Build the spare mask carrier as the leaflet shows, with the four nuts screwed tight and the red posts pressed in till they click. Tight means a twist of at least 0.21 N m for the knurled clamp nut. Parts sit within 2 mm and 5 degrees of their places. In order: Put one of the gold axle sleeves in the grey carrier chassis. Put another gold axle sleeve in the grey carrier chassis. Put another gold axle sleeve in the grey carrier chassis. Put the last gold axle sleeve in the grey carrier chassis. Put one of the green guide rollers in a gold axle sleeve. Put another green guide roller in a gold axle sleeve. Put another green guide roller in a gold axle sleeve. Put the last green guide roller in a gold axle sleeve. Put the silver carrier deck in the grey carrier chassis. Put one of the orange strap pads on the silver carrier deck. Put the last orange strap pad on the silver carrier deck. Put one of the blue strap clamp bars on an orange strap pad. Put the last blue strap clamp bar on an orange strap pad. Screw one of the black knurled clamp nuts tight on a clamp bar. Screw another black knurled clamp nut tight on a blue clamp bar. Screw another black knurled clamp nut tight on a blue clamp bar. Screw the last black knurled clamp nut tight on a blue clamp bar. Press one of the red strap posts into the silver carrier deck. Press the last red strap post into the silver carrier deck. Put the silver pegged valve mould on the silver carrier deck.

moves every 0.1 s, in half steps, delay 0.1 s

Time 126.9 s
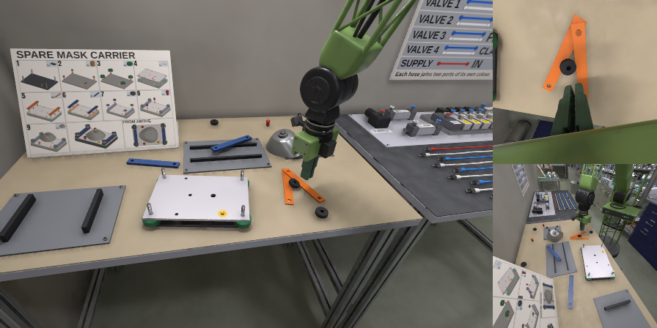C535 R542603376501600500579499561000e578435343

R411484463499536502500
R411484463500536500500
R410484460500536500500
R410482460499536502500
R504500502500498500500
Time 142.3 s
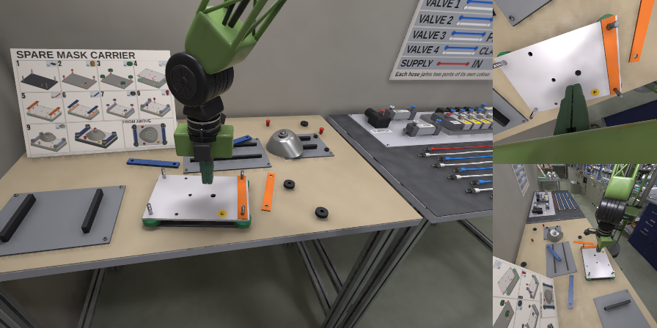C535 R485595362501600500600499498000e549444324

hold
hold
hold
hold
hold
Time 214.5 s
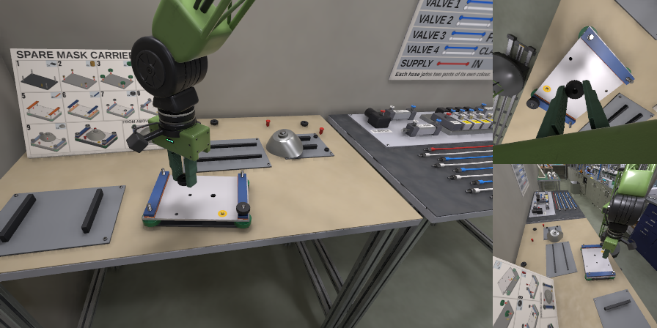C535 R471590354501600499412501548028e544446318

R441490475499436502500
R448492480500444500500
R461496484500458500500
R474496489499472502500
R489498495501486503500
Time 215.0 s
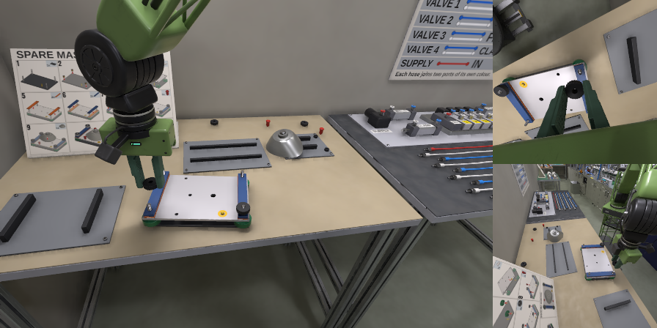C535 R456588348501600500400501495028e537451313

R496500498
hold
hold
hold
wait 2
R500518500
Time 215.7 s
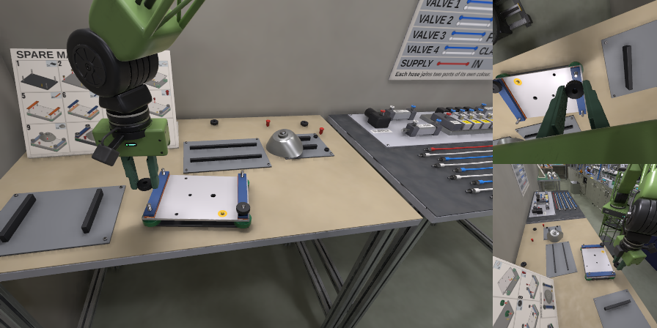C535 R455588347500600500401500489028e537451313

R498536499
R496546500
R498542499
R498534499
R498526499
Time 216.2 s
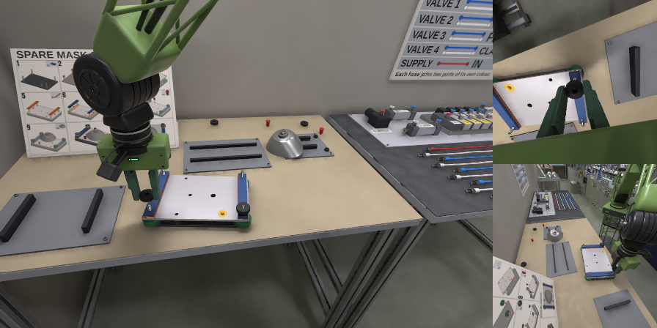C535 R454597347500600500401500489028e533455314

R500522500
R500522500
R500514500
hold
hold
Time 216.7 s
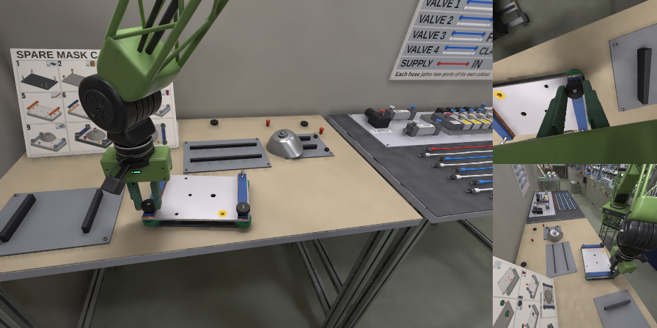C535 R454602347500600500401500489028e531458315

R502502501500534500500
R502502501500570500500
R502502501500582500500
R502502501500582500500
R502502501500584500500
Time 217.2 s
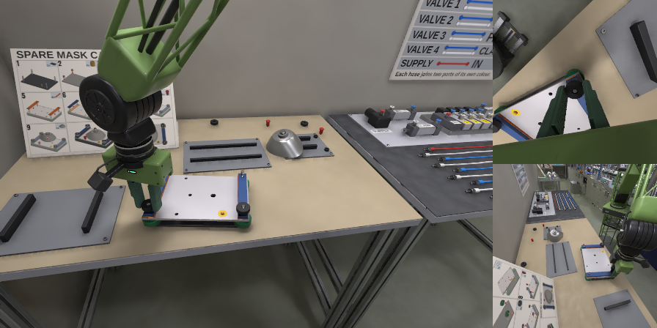C535 R454602347500600500404500529028e531458315

R500502500500584500500
R500502500500584500500
R502502501500584500500
R502502501500582500500
R502502501500580500500
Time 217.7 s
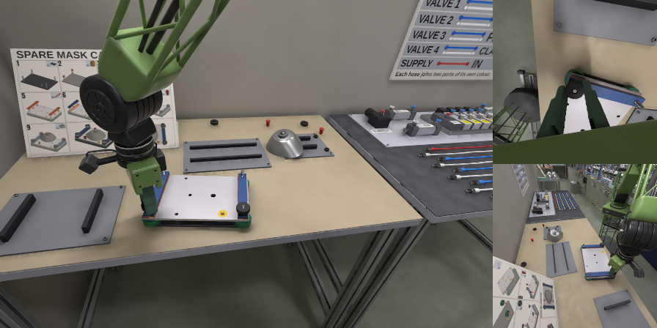C535 R454602347500600500459500591028e531458315

R500502500500580500500
R500502500500580500500
R500502500500580500500
R500502500500582500500
R500502500500582500500
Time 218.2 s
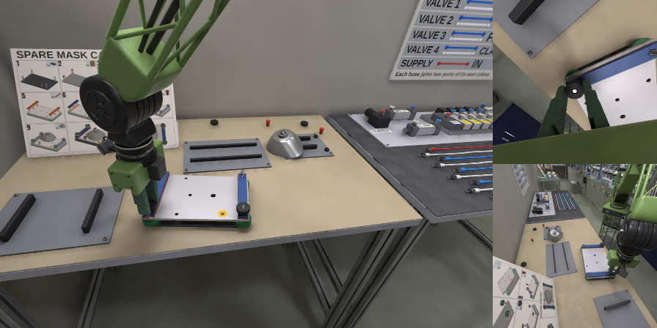C535 R454602346500600500525500597028e531458315

R499502502500580500500
R499502502500580500500
R499502502500580500500
R499502502500580500500
R499502502500580500500
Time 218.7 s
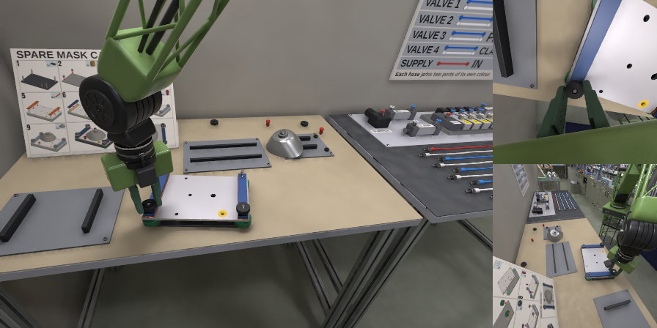C535 R454602346500600500584500554028e531458315

R499502502500582500500
R499502502500582500500
R499502502500580500500
R499502502500580500500
R499502502500580500500
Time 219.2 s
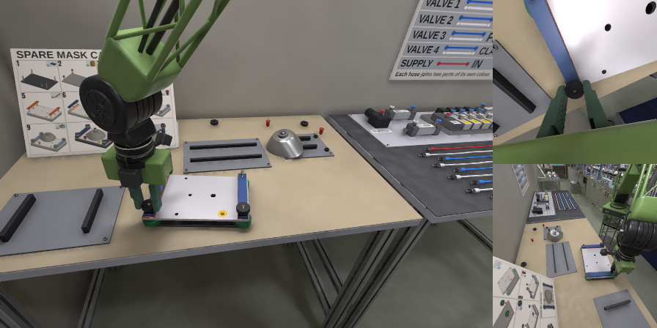C535 R454602346500600500598500482028e531458315

R501502503501582498500
R501502503501582498500
R501502503500582500500
R499502502500564500500
R499502502500542500500
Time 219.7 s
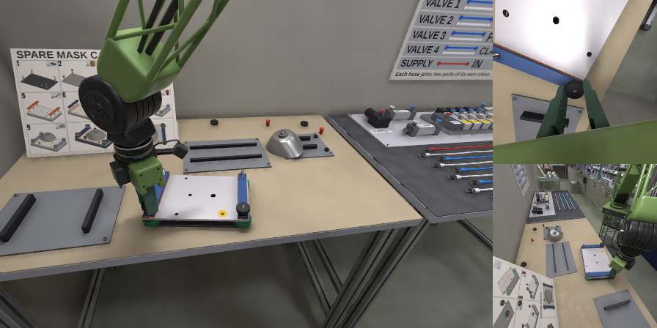C535 R454602346500600500559500419028e530458315

R499502502500522500500
hold
hold
R500500500
hold
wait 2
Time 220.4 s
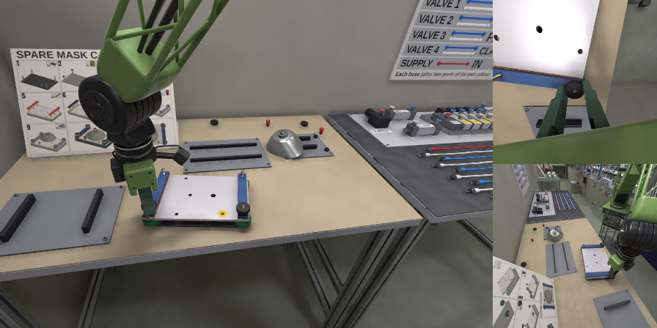C535 R454602346500600500542500409028e530458315

R500500500500500500515
R500500500500500500509
hold
hold
hold
R500500500500480500500
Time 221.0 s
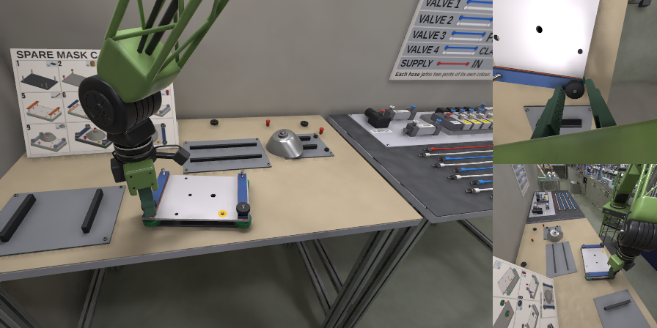C535 R454602346500600500542500409037e530458315

R500500500500446500500
R500502500500426500500
R502502501500422500500
R502500501500420500500
R500498500500420500500
